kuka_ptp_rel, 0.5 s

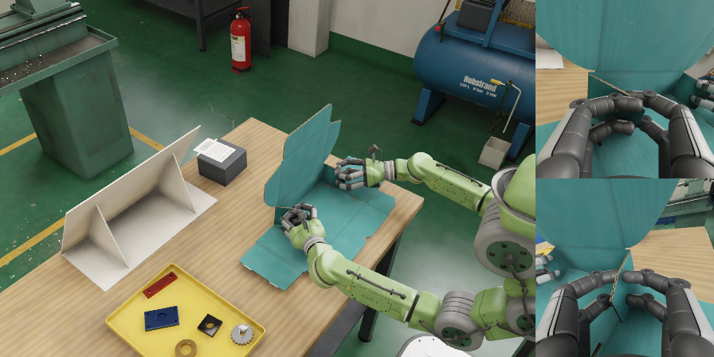R joints 6 -38 68 57 87 -47 33, 597 -98 47, 82 54 -21, 51 -84 -18, 0, tips 18 -11 132, 18 4 128, -18 8 130, -18 -8 133. L joints 9 -33 57 66 86 -50 38, 599 111 49, 82 -54 -20, -50 -84 20, 0, tips 20 6 129, 18 10 112, -18 5 118, -18 7 134. Torso joints 647. Base. Camera 74 872 1018, 47 -57 -67, -77 -63 0

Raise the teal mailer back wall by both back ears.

R: PTP_REL {A1 9.98, A2 9.42, A3 0.35, A4 -6.66, A5 2.22, A6 -24.34, A7 1.90}
R: SET_thumb({thumb_x 0.7, thumb_y 1.3, thumb_z -3.8})
R: SET_index({index_x 0.0, index_y 2.1, index_z 2.3})
R: SET_middle({middle_x 0.0, middle_y -1.4, middle_z -1.4})
R: SET_ring({ring_x -1.0, ring_y -1.1, ring_z 0.4})
L: PTP_REL {A1 9.66, A2 8.98, A3 0.57, A4 -6.30, A5 4.78, A6 -24.52, A7 0.96}
L: SET_thumb({thumb_x -0.5, thumb_y -1.1, thumb_z 4.5})
L: SET_index({index_x 0.0, index_y -1.5, index_z 5.3})
L: SET_middle({middle_x 0.0, middle_y 1.9, middle_z -1.6})
L: SET_ring({ring_x 0.0, ring_y -3.0, ring_z -4.1})
